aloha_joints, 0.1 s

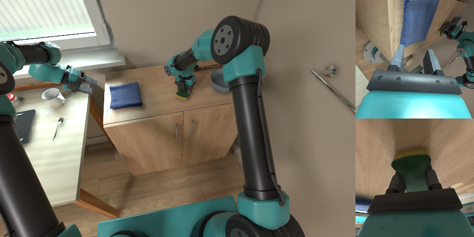R joints -8 54 89 -29 44 67, 708 -174 23, -1 0 -100, -60 -80 1, 46. L joints 10 48 70 30 66 -19, 716 283 121, 6 -73 -68, 6 -68 73, 46. Camera 42 -13 692, 58 -11 -80, -18 -98 0
[0.175, 0.846, 1.216, 0.517, 1.157, -0.333, 0.49, -0.140, 0.947, 1.547, -0.511, 0.774, 1.175, 0.49]

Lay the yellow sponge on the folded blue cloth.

[0.160, 0.761, 1.301, 0.354, 1.109, -0.246, 0.49, -0.140, 0.947, 1.547, -0.512, 0.774, 1.176, 0.46]
